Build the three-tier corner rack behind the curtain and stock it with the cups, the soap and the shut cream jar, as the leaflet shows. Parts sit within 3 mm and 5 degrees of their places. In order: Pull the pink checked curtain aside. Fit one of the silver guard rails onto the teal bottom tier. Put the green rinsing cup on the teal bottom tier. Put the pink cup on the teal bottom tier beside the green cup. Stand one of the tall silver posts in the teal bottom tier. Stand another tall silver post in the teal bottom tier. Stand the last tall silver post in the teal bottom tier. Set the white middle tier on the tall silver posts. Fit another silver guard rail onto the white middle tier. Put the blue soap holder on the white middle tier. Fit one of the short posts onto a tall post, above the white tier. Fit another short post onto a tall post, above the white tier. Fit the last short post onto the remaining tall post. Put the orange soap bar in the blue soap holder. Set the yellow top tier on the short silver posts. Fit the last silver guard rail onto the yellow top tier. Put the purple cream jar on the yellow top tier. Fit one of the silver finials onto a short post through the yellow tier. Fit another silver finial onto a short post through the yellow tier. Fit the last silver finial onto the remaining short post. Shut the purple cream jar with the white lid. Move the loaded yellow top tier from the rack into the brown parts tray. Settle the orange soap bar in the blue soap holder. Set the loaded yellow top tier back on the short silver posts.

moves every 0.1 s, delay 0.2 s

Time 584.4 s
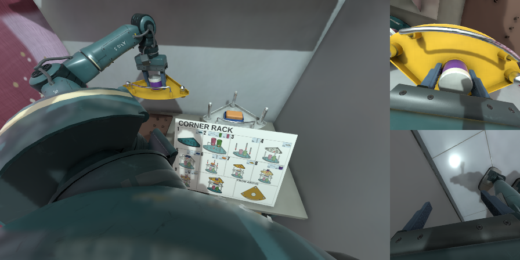C545 R559736156503600498406503535110e547607158 L458570386500600499401500516058e412538330 E552546

L493500501
L500499500
hold
L498500500
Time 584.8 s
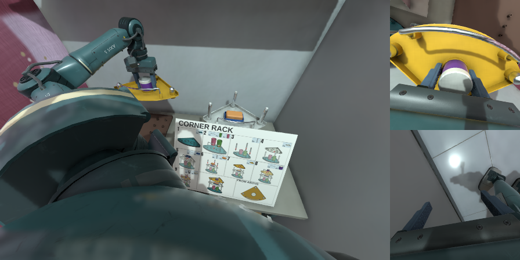C545 R559736156503600498406503535110e548607158 L448572387500600499401500516058e409539326 E552546

L485503502
L471508503e491498488
L466511503
L468513503
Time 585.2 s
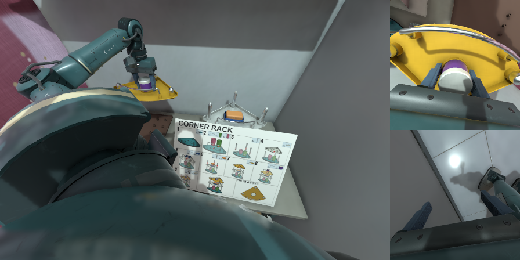C545 R559736156503600498406503535110e547607158 L446573388499600499401500516058e408539326 E552546

L469514504
L469516505
L469518504
L469519503
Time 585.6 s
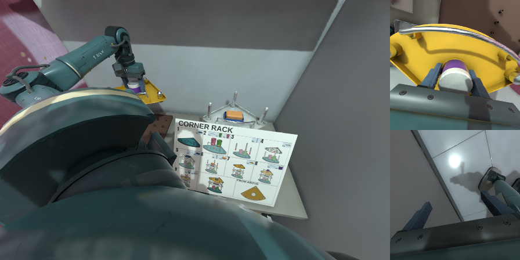C545 R559736156503600498406503534110e548607158 L432579389500600499401500516058e405539320 E552546

L469519502
L469519502e497505495
L469519503
L469519504
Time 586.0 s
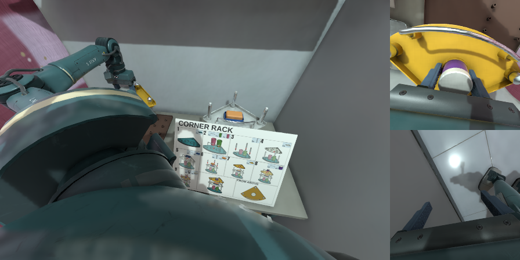C545 R559736156503600498406503535110e548607158 L419587391500600499401500516058e403539318 E552546

L470519503
L471520503
L476523503
L482526503
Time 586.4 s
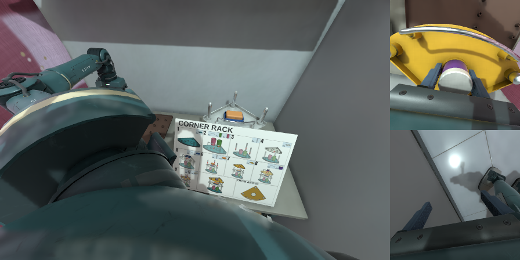C545 R559736156503600498406503535110e547607157 L405596392500600499401500516058e403541317 E552546

L488530502e504509505
L493533500
L496534499
L497534499
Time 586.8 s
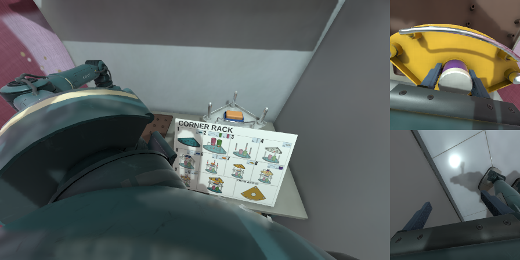C545 R559736156503600498406503535110e547606157 L397608394500600499401500516058e404542319 E552546

L498534499
L497532498e507515505
L498526499
L500519500
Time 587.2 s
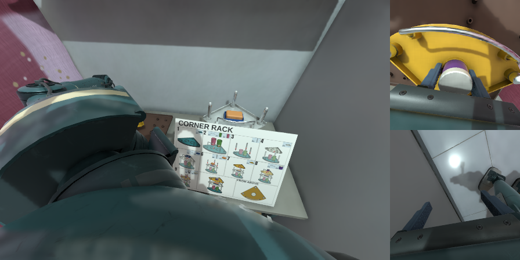C545 R559736156503600498406503534110e547606157 L396623393500600499401500516058e407546322 E552546

L500509500
L500502500
hold
hold
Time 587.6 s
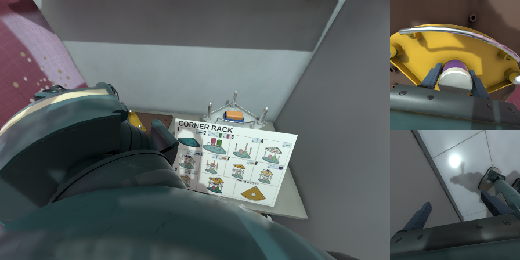C545 R559736156503600498406504535110e548607158 L395632393500600499401500516058e409551324 E552546

L500500500
L500502501
L500504502
L499504502
L499504502e504508501
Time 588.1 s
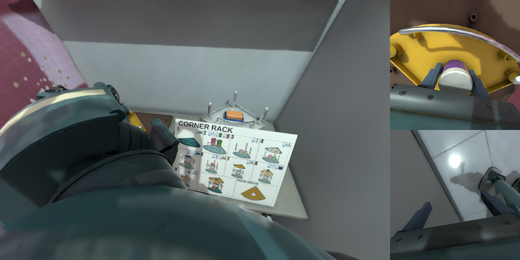C545 R559736156503600498406503535110e548607158 L395633393500600499401500516058e410551325 E552546

L499503502e504511500
L501504501e503510500
L501503500
L501502500
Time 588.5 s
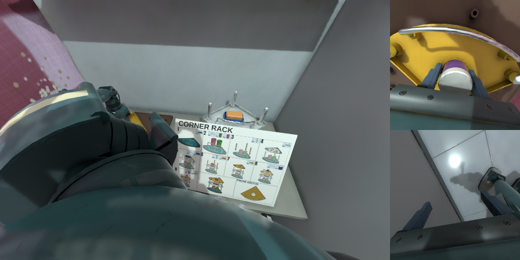C545 R559736156503600498406503534110e548607158 L395636394500600499401500516058e411554326 E552546

L500502500
L500502500
L500502500
L500502500
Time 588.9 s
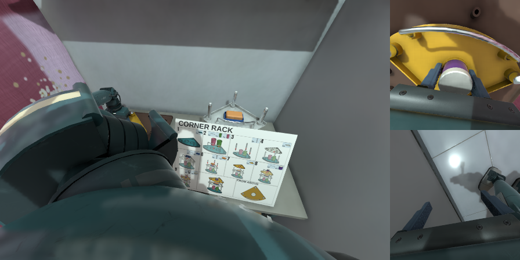C545 R559736156503600498406503535110e548607158 L395637394500600499401500516058e412556326 E552546

L500501500
L500501499
L500501499
L500502500
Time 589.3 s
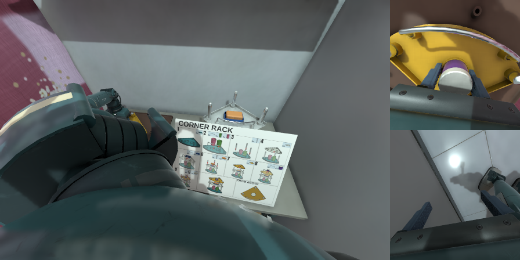C545 R559736156503600498406503535110e548607158 L395638394500600499401500516058e413558326 E552546

L500503500
L500499500500500500500
hold
hold
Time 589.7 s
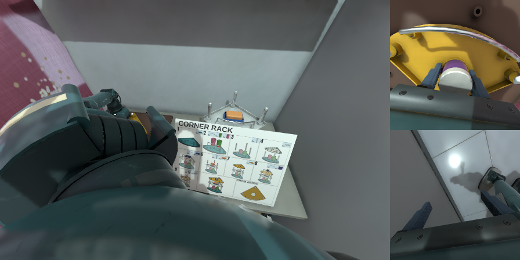C545 R559736156503600498406503535110e548607158 L395639394500600499401500516058e413559326 E552546

hold
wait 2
L500500500500499500525
hold
hold
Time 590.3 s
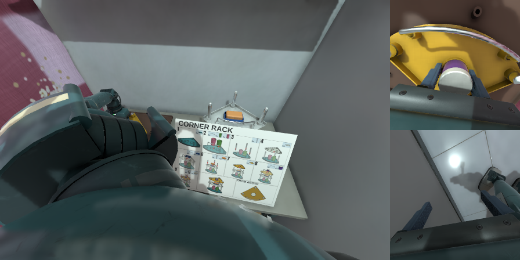C545 R559736156503600498406503535110e548607158 L395639394500600499401500516058e413559325 E552546

L499500500500500501500
hold
hold
hold
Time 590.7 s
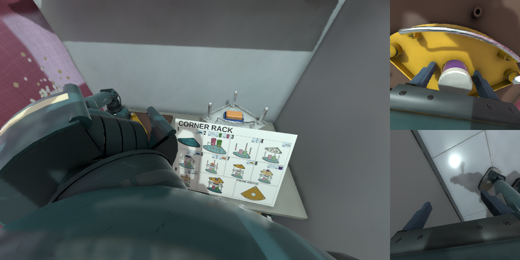C545 R559736156503600498406503535110e548607158 L395639394500600499401500516083e413559325 E552546

hold
L501491500
L501480500e491493492
L501467500e488489490
Re501500501 L501460499500501499500e487486489
